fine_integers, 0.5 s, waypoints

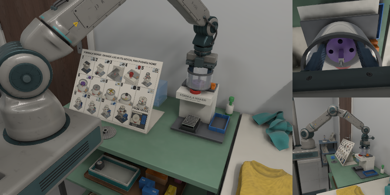R 602 -292 193, 0 0 -100, 0 -100 0, 59. Base. Camera -264 -489 582, 79 40 -47, 45 -89 0
60186,-29186,19302,-31390,69,-31,5857,0,0,0

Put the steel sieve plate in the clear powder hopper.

59612,-29091,25953,-31386,91,-43,6157,14,-1,2
